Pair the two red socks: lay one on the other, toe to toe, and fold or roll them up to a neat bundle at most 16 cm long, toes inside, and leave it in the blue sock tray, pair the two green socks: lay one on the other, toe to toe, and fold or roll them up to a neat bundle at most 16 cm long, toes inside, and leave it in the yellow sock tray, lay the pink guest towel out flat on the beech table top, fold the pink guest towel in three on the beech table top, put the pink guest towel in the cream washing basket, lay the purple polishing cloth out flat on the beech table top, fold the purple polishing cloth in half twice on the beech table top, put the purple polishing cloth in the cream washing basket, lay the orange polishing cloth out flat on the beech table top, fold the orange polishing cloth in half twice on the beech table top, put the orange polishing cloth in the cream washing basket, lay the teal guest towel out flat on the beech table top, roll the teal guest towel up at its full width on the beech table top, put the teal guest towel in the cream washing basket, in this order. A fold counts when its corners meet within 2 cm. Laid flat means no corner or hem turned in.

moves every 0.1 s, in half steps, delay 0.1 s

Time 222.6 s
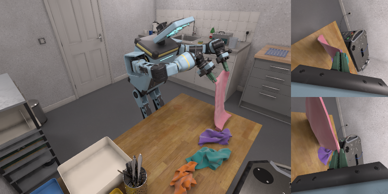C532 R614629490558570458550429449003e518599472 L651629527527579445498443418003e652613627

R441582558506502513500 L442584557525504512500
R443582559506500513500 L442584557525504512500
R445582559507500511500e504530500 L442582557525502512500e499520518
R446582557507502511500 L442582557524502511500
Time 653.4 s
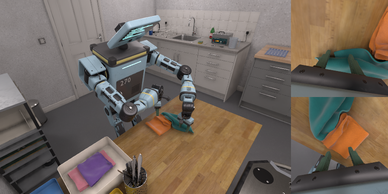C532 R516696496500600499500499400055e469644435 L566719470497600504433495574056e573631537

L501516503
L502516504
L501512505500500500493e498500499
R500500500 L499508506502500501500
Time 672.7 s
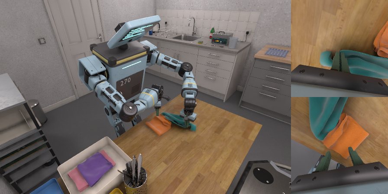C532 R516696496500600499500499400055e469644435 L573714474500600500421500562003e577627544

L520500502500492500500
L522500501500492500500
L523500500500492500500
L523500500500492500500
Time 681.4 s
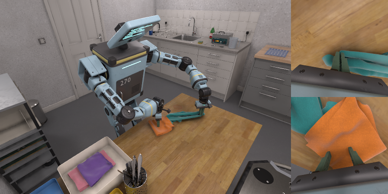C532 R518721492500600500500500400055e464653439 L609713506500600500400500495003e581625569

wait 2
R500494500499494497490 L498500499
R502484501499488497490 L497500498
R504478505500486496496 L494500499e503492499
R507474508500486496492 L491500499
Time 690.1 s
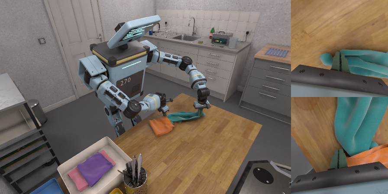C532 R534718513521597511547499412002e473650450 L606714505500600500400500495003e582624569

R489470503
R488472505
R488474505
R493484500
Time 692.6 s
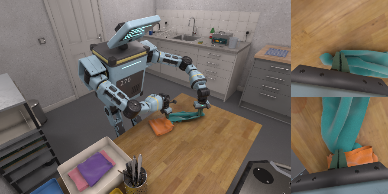C532 R538716503518598509547499412002e474647446 L605713505500600500400500495003e582624569

R494500506
R494500506
R494500506
R494500506
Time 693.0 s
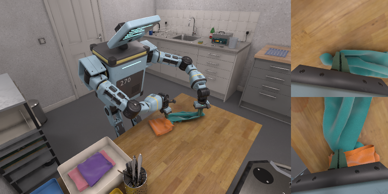C532 R537716504518598509547499412002e474647446 L605713505500600500400500495003e582624569

R495498504
R496494502
R497488501
R500484500
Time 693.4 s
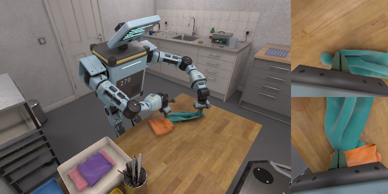C532 R536715505518598509547499412002e473647446 L605714505500600500400500495003e582624569

R500484500
R494484503
R487482506
R483482509e501490491
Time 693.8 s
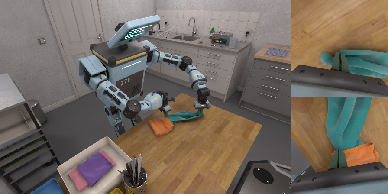C532 R535712506518598509547499412002e474646445 L606714505500600500400500495003e582624569

R482484511
R484484512
R484486512
R490490506
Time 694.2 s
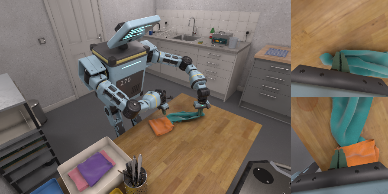C532 R532708508518598509547499412002e473645443 L605714505500600500400500495003e582624569

hold
hold
L500500500
R501502503
R498512508498500503500
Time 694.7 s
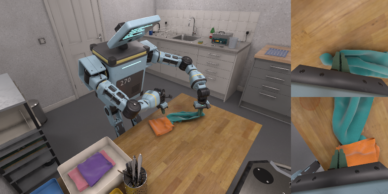C532 R531707508518598509547499412002e473644443 L605714505500600500400500495003e582624569

R495522513495500509500
R494528515494500510500
R492530514494500510500
R492530514496500511500
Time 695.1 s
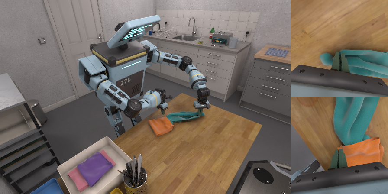C532 R530711511514599506547499412002e475646447 L605714505500600500400500495003e582624569

R492530514494500510500
R495526509496500507500
R499520502
R501516498
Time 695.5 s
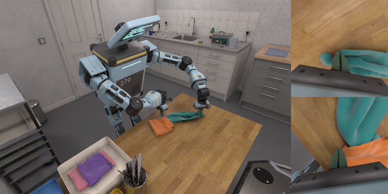C532 R528716513507600503547499412002e476648454 L605714505500600500400500495003e582624569

R500516500
R500516500
R501516498
R502510497
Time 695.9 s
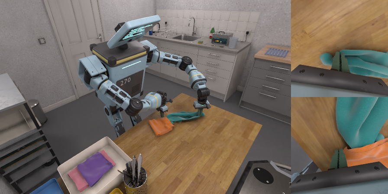C532 R528720513506600503547499412002e476649455 L605713505500600500400500495003e582624569

R503504495
R505500496
R505500496
R505500496
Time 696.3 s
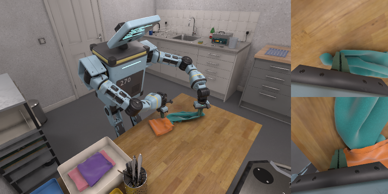C532 R529722512506600503547499412002e476650455 L605713505500600500400500495003e582624569

R506500494
R506500494
hold
R501494498
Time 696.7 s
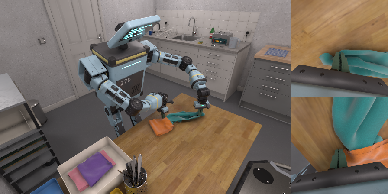C532 R530722511506600503547499412002e476649455 L605714505500600500400500495003e582624569

R501490498
R500486500
R500484500
R494478499e505486487
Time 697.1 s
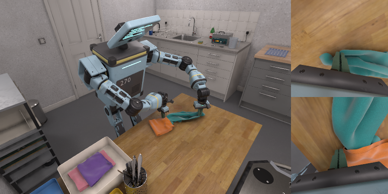C532 R530720511506600503547499412002e476649454 L605714505500600500400500495003e582624569

R488472497
R483470497
R482468499
R483468497
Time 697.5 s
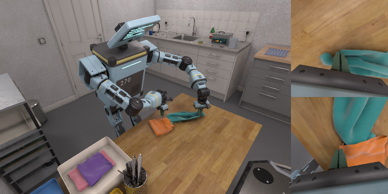C532 R528714511507600503547499412002e476646450 L605714505500600500400500495003e582624569

R484472495
R489482498
hold
hold
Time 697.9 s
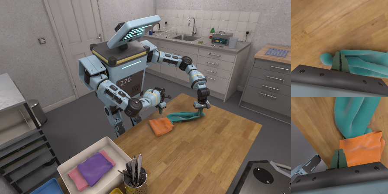C532 R525708510507600503547499412002e476644447 L605713505500600500400500495003e582624569

hold
hold
R500504496497508501511
R502508492496514502523
R502508492496516502500
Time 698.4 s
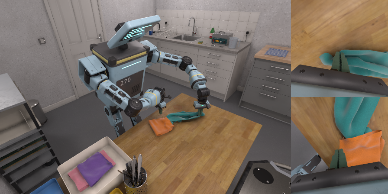C532 R525709510506600502545499411005e476645447 L605713505500600500400500495003e582624569

R502506492496516502517
R502506492496518502500
R502508492496518502511
R502508492496516502500
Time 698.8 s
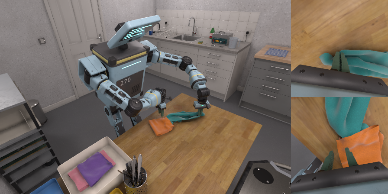C532 R525710508504600498533497406036e476646449 L605714505500600500400500495003e582624569

R501508491496516502511
R501508491496516502500
R501506491496516502500
R501504494497510501500
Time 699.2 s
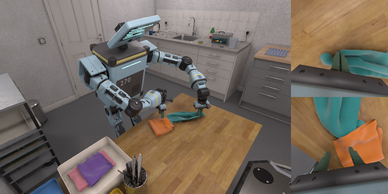C532 R526712506502600495522495403058e476647450 L605714505500600500400500495003e582624569

R501502498
hold
hold
R500512500
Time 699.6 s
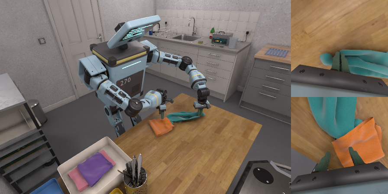C532 R526712506501600494517494402058e476647451 L605714505500600500400500495003e582624569

R498526499
R498532499
R498530499
R497524501
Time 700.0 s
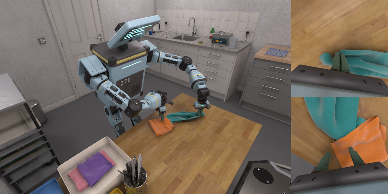C532 R526717505501600494517494402058e475649452 L605714505500600500400500495003e582624569

R500518500
R502514501e502498504
R500512500500500500493
R502508497
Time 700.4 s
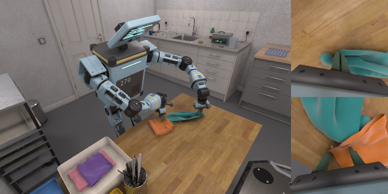C532 R525721506501600494517494402058e474650453 L605713505500600500400500495003e582624569

R500504493498500499487
R502502489
R503502488497500501490
R502502485496500500490
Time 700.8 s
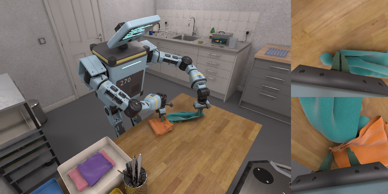C532 R526722505502600493517493402037e474650453 L605714505500600500400500495003e582624569

R503502488496500500490
R502502489496500500490
R503502488494500499490 L500500500
R502502489494500499493
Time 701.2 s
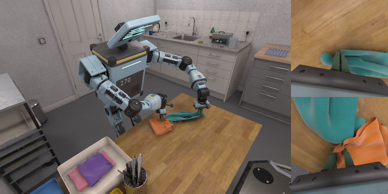C532 R526722502502599490518490402024e475649452 L605714505500600500400500495003e582624569

R502502489494500499490
R502504489497500501492
R502504492500500500493
R501506491
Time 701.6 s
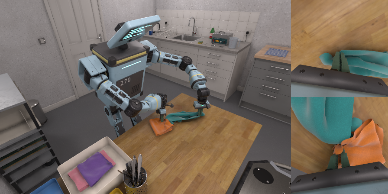C532 R527722500502599487518487402006e475649452 L605713505500600500400500495003e582624569

R501508491
hold
hold
hold
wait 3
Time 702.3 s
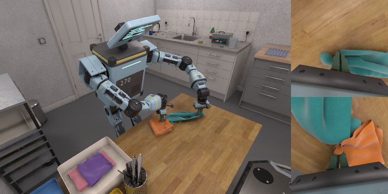C532 R527722499503599487517487402006e475649451 L605713505500600500400500495003e582624569

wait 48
R498496496500498500500 L494496499500498500500
R497486494502496501500 L487492499500496500500
R497476494502494501495 L485488498500496500500
R496470495502494501500 L483484497500496500500
